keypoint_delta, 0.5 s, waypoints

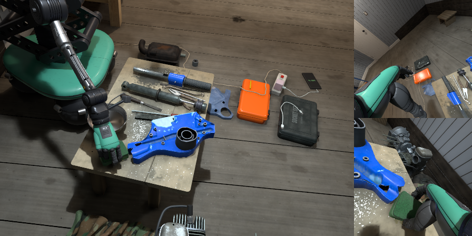R -155 909 639, 0 100 0, 43 0 -90, 48, tips 15 10 125, 24 73 125, 6 74 125, -10 40 65, -22 39 58. L 90 503 1140, 0 100 0, -100 0 8, 96, tips 15 12 123, 21 -106 124, 4 -106 125, -13 -107 122, -28 -104 102. Camera 929, 6 74 67, 100 -8 0

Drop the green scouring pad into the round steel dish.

R520500463507500487494500514t500506500i500498500m500499500r500500500l500500499 L500500500
